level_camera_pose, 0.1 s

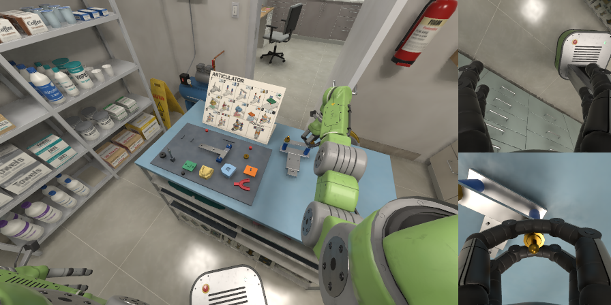R 395 596 545, 0 100 0, 98 0 21, 0, tips 18 -5 131, 18 3 131, -18 3 131, -18 -4 131. L -485 600 10, 0 100 0, 98 0 17, 126, tips 18 74 147, 18 -74 147, -18 -74 147, -18 74 147. Base. Head -10 50. Camera 688, 0 77 64, 100 0 0
R599649386500600500598500521000t500500500i500500500m500500500r500500500 L379650253500600500598500517126t500500500i500500500m500500500r500500500 B500500500 E500500

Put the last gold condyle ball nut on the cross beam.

Rt500507495i500490492m500489492r500511492
